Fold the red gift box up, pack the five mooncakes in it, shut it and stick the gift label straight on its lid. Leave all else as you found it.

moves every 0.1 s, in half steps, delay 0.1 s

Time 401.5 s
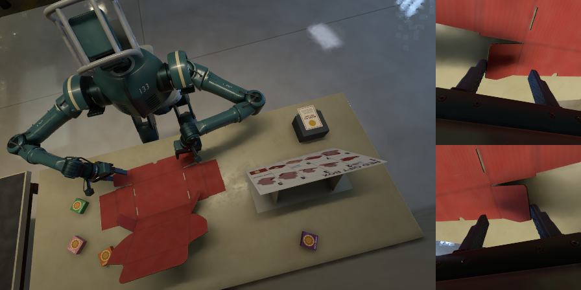C568 R365731306530595509409531474070e280687330 L441730327470595491409469474071e521694370

R516474505 L485476496
R492482497501500498497 L510484503
R467494489499500502500 L537494509501500498500
R457520486498500503500 L546518513501500496500
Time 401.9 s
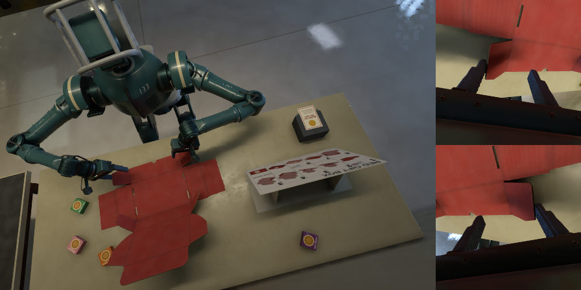C568 R366725306535593510410536475077e278686332 L441725326465593490410464474071e522692372

R460546489499500504500 L538540513501500496500
R479558491 L519556508501500496500
R498556496499500504500e501508498 L500560503501500496500
R503536500 L496538502e497508498
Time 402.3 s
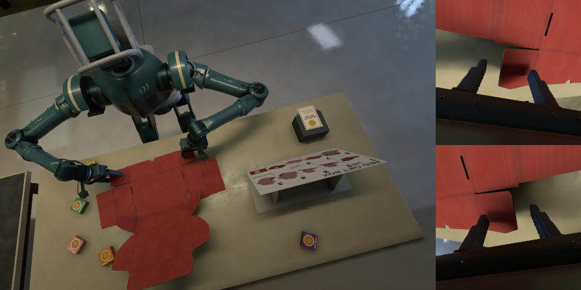C568 R359734304533594509410534474070e276687335 L447733328468594491409466474070e524693379

R501510498 L500510500
L500500500
hold
R502502501
R512500507501500498500 L492500501
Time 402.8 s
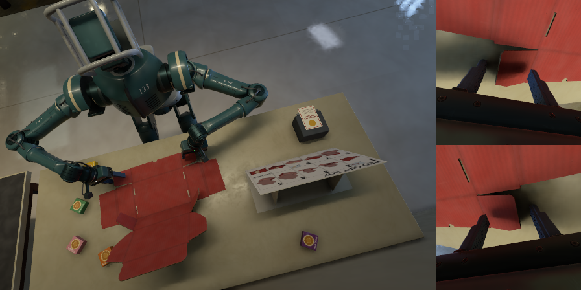C568 R360738304531595509409532474070e276687334 L447738329469595491409467474070e524694378

R526498513502498494500 L483500502499498504500
R524492511503498490500 L483492499498498512500
R515484507504500485500 L485482496498500516500
R509478505505500481500 L488478496495500516500
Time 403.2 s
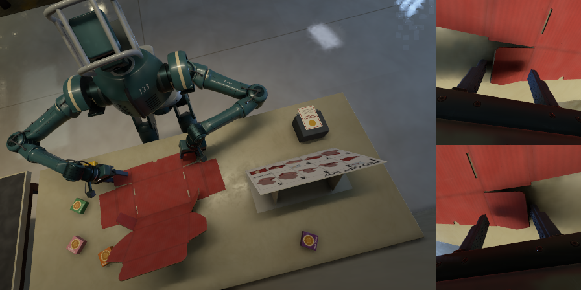C568 R363737306534593510410536474070e277688333 L444737329465593490411464474070e524695378

R506476505505500481500 L491478498495500516500
R505482504504500485500 L496482499496500515500
R503488502503500490486 L497486498496500512486
R506494502503500490500 L494494498497500510500
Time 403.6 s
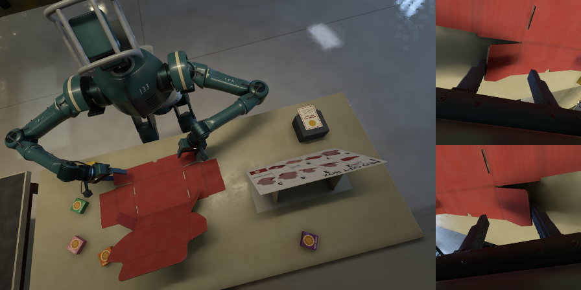C568 R365733307546588514416548475070e275687337 L442732328454588487416452475071e525694382

R509500502504500488470 L491500498497500513472
R509506505505500481500 L488506498495500519500
R509510507506500479470 L491510498494500521472
R508506506502500491500 L493504499497500510500
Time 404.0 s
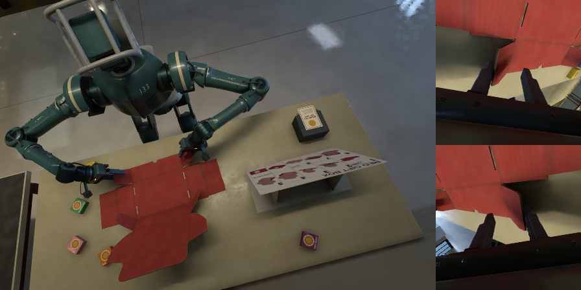C568 R366732307555582516421557477043e273688339 L440732328445582484421443477041e526694387

R506500502499500504475 L496498499501500496476
R503496500498500509500 L498498499502500491500
R501498498498500506484 L500498500502500494486
R502498501500500503500 L500498500502500497500
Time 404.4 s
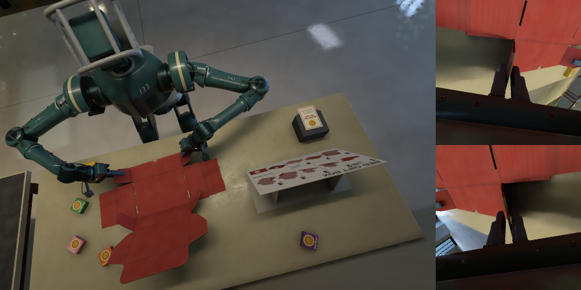C568 R368732308556582517422558477006e274688338 L439732327444581484422442477005e526694386

R496502499502500504500 L506502499504500498500
R494502498
R494502498500498503500 L504500501
L504500501
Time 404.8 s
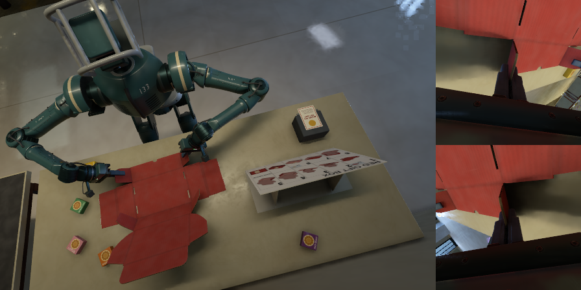C568 R369732308555581517421558479002e274688338 L439732327444581485422442476003e526694386

hold
R494500498500498503500 L506500499504500498500
R495496493508502503500 L508496496509496502500
R496492486516508502500 L510490490515492507500
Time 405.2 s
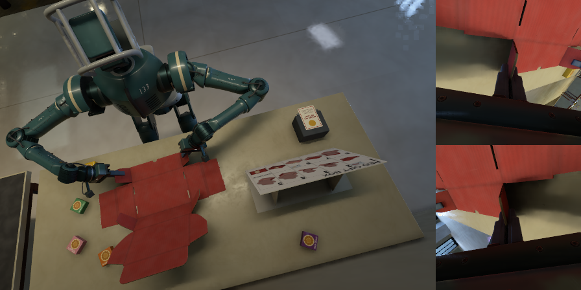C568 R368732308556581518422559480002e274688338 L439732327443581486423441475003e526694385

R498492480524514501500 L514490486521486512500
R497494478528518500500 L517490482524480514500
R494494475531524499500 L517494482528474517500
R493496474534530502500 L518496481529470518500
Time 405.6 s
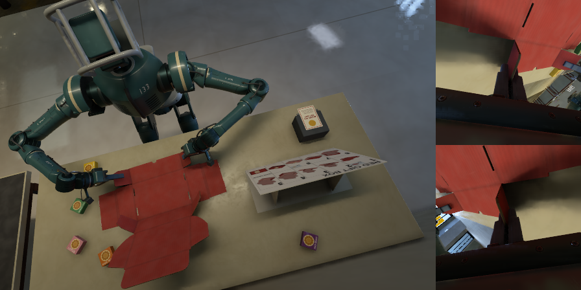C568 R369730304560575529422563498003e276690335 L441729324435575492433438459004e526695385

R491500473539538503500 L521500481533462519500
R490506471543548504500 L525504479538452520500
R485510470548556507500 L528508481545444520500
R483514474553562514500 L528512484552438518500
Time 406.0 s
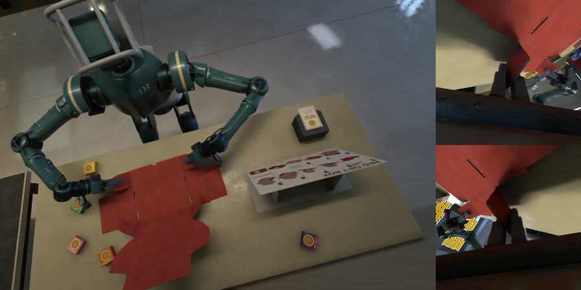C568 R369729300570563533428559538010e277692334 L443729320424564490460441429011e526696388

R477516477556566519500 L529514490558434513500
R475516483560568524500 L527512496563432511500
R477514490560568530500e482474519 L520510503568434508500
R488510498563562530500 L510508503568438508500
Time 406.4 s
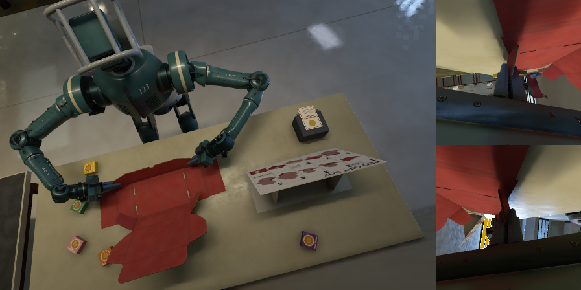C568 R367732296577558526453524585003e275691337 L446731318421558481506476403003e527694393

R494504498564558525500 L507504501567442509500e505482507
R496502499564554523500 L504500501567444512500
R500498497563552524500 L501496498566446514500
R504494495564554523500 L501494493566446517500
